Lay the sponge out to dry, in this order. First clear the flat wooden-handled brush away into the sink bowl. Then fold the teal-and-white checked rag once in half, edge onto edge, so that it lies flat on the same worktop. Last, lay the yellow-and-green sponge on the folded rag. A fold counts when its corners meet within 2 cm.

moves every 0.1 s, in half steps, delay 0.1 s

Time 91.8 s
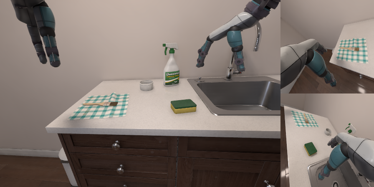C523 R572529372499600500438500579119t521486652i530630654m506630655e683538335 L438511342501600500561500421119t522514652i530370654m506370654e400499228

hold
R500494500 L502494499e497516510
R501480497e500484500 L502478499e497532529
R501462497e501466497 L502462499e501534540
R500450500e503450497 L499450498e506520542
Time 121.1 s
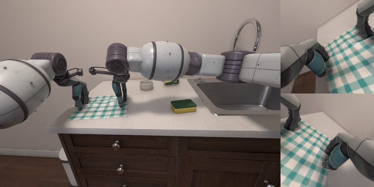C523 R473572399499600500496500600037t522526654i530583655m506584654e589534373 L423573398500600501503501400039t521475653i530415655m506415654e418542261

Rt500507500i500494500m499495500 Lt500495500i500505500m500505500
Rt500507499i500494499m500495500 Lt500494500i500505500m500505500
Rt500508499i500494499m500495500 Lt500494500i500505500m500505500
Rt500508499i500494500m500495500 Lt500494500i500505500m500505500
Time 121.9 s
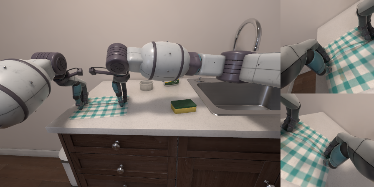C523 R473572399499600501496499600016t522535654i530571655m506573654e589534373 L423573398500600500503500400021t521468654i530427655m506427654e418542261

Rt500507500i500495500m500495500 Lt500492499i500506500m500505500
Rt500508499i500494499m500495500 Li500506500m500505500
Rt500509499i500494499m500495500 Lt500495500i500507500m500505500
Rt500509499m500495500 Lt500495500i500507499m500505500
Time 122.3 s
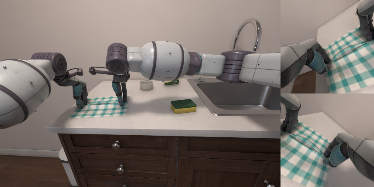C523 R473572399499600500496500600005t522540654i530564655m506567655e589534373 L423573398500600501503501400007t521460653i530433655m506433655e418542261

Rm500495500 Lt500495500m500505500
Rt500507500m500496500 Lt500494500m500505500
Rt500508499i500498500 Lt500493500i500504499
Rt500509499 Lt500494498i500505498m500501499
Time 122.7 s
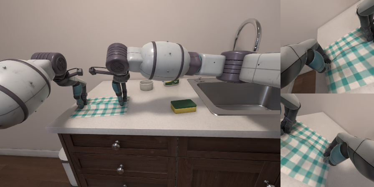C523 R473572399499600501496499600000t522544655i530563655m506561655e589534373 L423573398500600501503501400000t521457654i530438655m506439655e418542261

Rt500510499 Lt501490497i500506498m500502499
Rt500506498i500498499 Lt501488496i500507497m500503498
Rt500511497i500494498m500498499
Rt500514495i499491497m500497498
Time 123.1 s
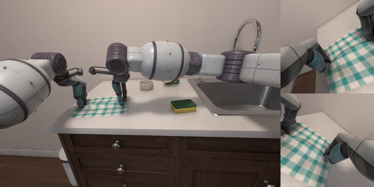C523 R473572399499600501496499600000t522545655i530564655m506561655e589534373 L423573398500600501503501400000t521457654i531438655m506440654e418542261

Rt501515496
hold
Rt501514496
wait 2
R500502506t501512496i500494498m501500499 L498500505t501490498i499505499m500500499
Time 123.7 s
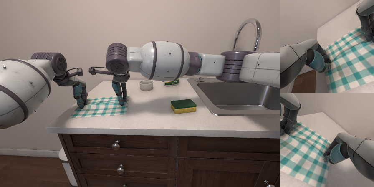C523 R473572399499600501496499600000t521546655i530563655m505560654e589534373 L423573398500600501503501400000t521456654i531438654m506440654e418542261

R501496510t501504497i500503500m500507500 L499494509t501497499i499496501m500492501
R500494511t500494499i500512500m500515501 L500494513t500505500i499487501m500484501
R501496508t500490499i500516500m500515500 L500496511t500508500i499488499m500484501
R499498504t500489500i500517499m500513500 Lt500509500i500485499m500487500
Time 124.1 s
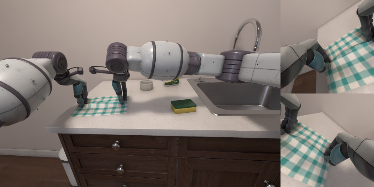C523 R473571401499600501496499600009t521543653i530571655m505573654e589533373 L423572400500600500503500400011t521459653i530429655m506427654e419541263

Rt500494500i500509499 Lt500505500i500492499m500494500
Ri500502499
Ri500499500
hold
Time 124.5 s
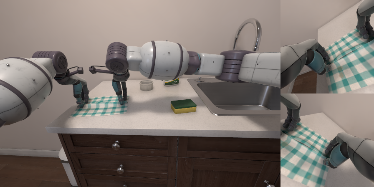C523 R473571401499600501496499600023t521536653i530580655m506579654e589533373 L423572400500600501503501400023t521464653i530421654m506421654e419541263

hold
R500508500 L500508500
R500514500 L500514500
R500512500 L500514500
hold
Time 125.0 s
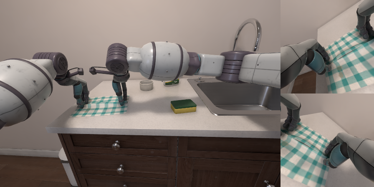C523 R473572401499600501496499600022t521537653i530579655m506580654e589534373 L423573400500600501503501400022t521463653i530421654m506421654e419542263

R501508502
hold
Rt500501500i500498500m500499500 Lt500498500m500501500
Rt500504500i500495500m500496500 Lt500494500i500503500m500505500
Ri500495500
Rt500504500i500494500m500496500 Li500503500m500505500
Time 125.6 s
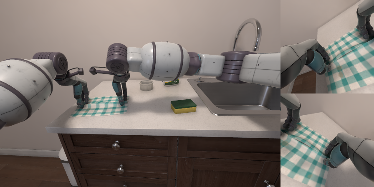C523 R473572401499600501496499600018t521538653i530577655m506577654e589534372 L423573400500600500503500400019t521462654i530422654m506424654e419542263

Rt500504500i500494500m500496500 Lt500494499i500503500m500505500
Rt500504500i500494500m500496500 Lt500494499i500503500m500505500
Rt500504500i500494499m500496500 Li500503500m500505500
Rt500505500i500494499m500496500 Lt501495500i500504500m500505500
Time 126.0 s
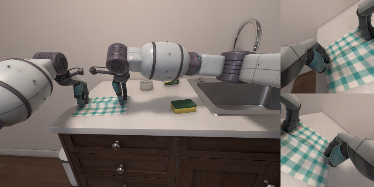C523 R473572401499600501496499600009t521542653i530570655m506573654e589534372 L423573400500600500503500400009t521457653i530426654m506430654e419542263

Rt500505500i500494500m500496500 Lm500505500
Rt500505500m500495500 Lt501495500i500504500m500505500
Rt500506500i500495500m500495500 Lt500494500i500504501m500505500
Rt500506499m500495500 Lt500493500m500505500
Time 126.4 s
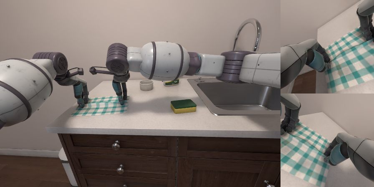C523 R473572401499600501496499600000t521545654i530565655m506567654e589534372 L423573400500600501503501400002t521455654i530430654m506436655e419542263

Rt500502499m500495500 Lt500493499i500505500
Rt500505499i500496499m500498500 Lt500490499i500507499
Rt501511497i500493497m500499499 Lt500495499i500508499
Rt502518495i499489496m501498498 Lt501490497i500505498m500504498
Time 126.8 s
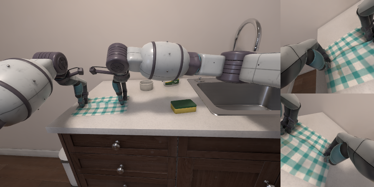C523 R473572401499600501496499600000t521545654i530563655m505563654e589534372 L423573400500600501503501400000t521454655i530433656m505437656e419542263

Rt502523492i499485494m501496497 Lt501483494i500510496m501506497
Lt502476492i499513495m501508496
Lt502474492i499514495m501508496
hold
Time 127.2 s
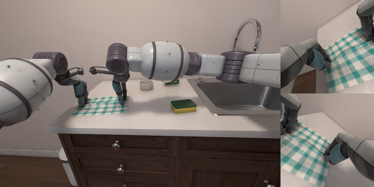C523 R473572401499600501496499600000t521547654i531563655m506562653e589534372 L423573400500600501503501400000t521453655i530434655m506438655e419542263

Lt502475491
hold
Li499515494
R499508503 L499508503
R497496503 L501496502
R495480504 L503480503
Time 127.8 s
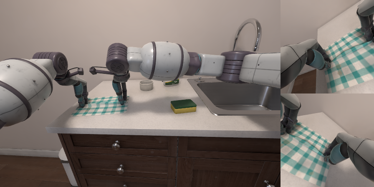C523 R473572401499600501496499600000t521547654i531563655m506562653e589534373 L423573400500600501503500400000t521453655i530434656m505438655e419542263

R496460501e492476503 L503460501e494476502
R499448498e493470505 L504448499e497472503
R501450497e494474502 L501450497e497474503
R500462500 L502462499
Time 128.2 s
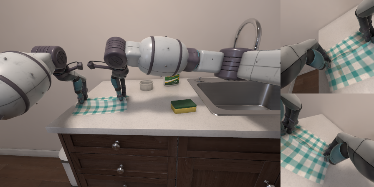C523 R472562401499600501496499600000t521547654i531563655m506562653e587529373 L424563400500600501503501400000t521453655i530434656m505438655e419537263

R499482503 L499482503
hold
hold
hold
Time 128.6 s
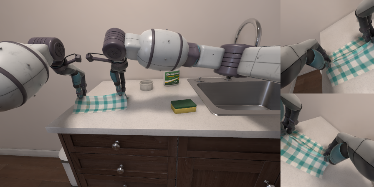C523 R472560402499600501496499600000t521547654i531563655m506562653e587528373 L424561400500600501503501400000t521453655i530434656m505438655e419535264

R500480487 L500480489
R500460477 L500458477
R501438468 L501436466
R502428463e490464501 L499430462
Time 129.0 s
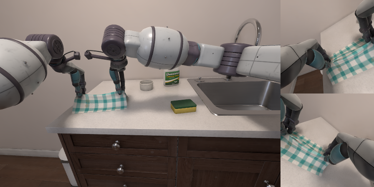C523 R472553398499600501496499600000t521547654i531563655m506562653e586525373 L424554396500600501503501400000t521453655i530434656m505438655e416533261

R500434477e490460501 L500436477
R501456497e498458501 L499456498
R499492528e504464501 L501494527
R498520549e504484501 L498520549
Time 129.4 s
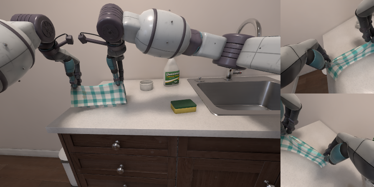C523 R473543395499600501496499600000t521547654i531563655m506562653e586517374 L424544394500600501503501400000t521453655i530434656m505438655e416528262

R499544558e504510501 L499542558
R498546560e504518501 L498546560
R499548558e506520500 L499548558
R498550554 L500550553
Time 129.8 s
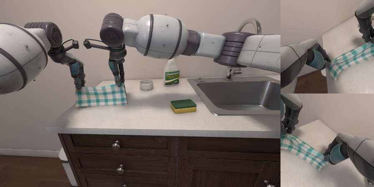C523 R472551407500600500496500600000t521547654i531563655m506562653e586519374 L423552406501600500503500400000t521453655i530434656m505438655e424529272

R499554551 L501552551
R498556549 L500558549
R498554543 L499554545
R498548537 L499548539
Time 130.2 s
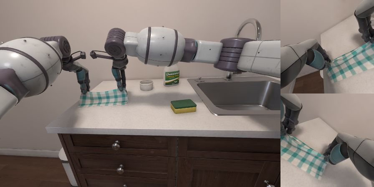C523 R472562418500600500496500600000t521547654i531563655m506562653e586525373 L423563416501600500503500400000t521453655i530434655m505438655e434530280

R500542530 L499540532
R500536523 L500534525
R499522515 L499522515
hold
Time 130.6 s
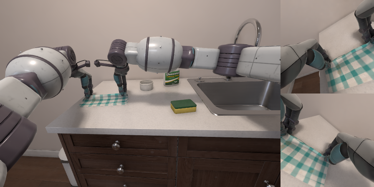C523 R471570424499600501496499600000t521547654i531563655m506562653e585528373 L423571422501600500503500400000t521453655i530434655m505438655e441530286

hold
hold
hold
hold
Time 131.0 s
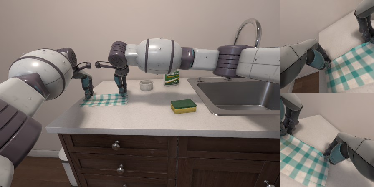C523 R471570424499600501496499600000t521547654i531563655m506562653e586528373 L423571422500600501503501400000t521453655i530434655m505438655e441530285

Rt502521493m500497499 Li499514494
Rt501513495i499493497m500503500 L500500500t502484494i499507496m501501497
Rt501499498i499510501m500512501 Lt501500498i500494499m500490499
Rt500488500i499516500m500516501 Lt500512499i500486500m500487499
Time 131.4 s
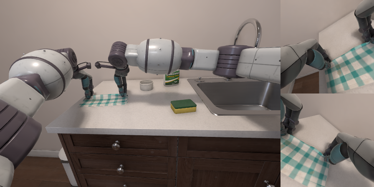C523 R471570424499600501496499600000t521548654i531564655m506564653e586528373 L423572422500600501503501400000t521452654i530433655m506436655e440531285

Rt500485500i499519500m500516501 Lt500515499i500485500m500483500
Ri500512499 Lt500514500i500488500
Rt500495500i500504499m500504500 Lt500506500i500496500
Lt500501500m500499500
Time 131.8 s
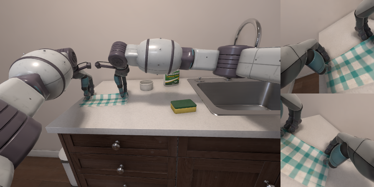C523 R471570424499600501496499600027t521534653i530582655m506581654e586528373 L423572422500600501503501400028t521466653i530418655m506418654e440531285

hold
hold
hold
R499500504 L499500504
R501500508 L501500508
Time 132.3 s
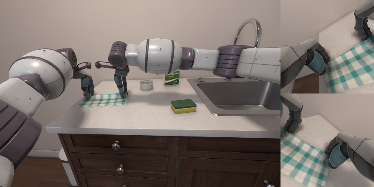C523 R471570424499600501496499600027t521534653i530581654m506581654e586528373 L423572423500600501503501400027t521466653i530418655m506419654e441530286

R499496515 L502496516
R499494522 L500492523
R500488525 L500486525e545456533
R502482523 L499482522e547450530
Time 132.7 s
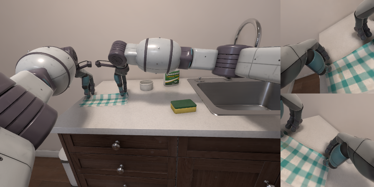C523 R471569428499600501496499600027t521534653i530581654m506581654e584528373 L423570427501600500503500400027t521466653i530418655m506419654e449524291

R501470515 L496468514e537452521
R499458504 L500458506e520460508
R501446497 L499448496e492466494
R501442491 L499442492e474468481
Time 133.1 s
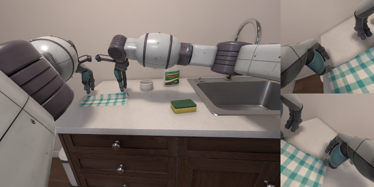C523 R471561430499600501496499600027t521534653i530581654m506581654e583524373 L423562429500600501503501400027t521466653i530418655m506419654e453515294

R500446489 L499446490e472470480
R499452490 L499454490e479474482
R500462494 L502462493e488478489
R501474496 L500474494e494486494
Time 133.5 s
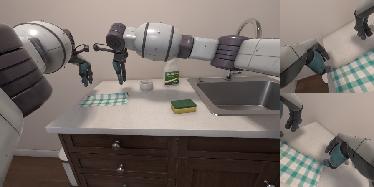C523 R472550428499600501496499600027t521534653i530581654m506581654e583520373 L423551426500600501503501400027t521466653i530418655m506419654e448510291

R501488497 L501488497e499494496
L500496500e499498498
R498502501 Le502500499
hold
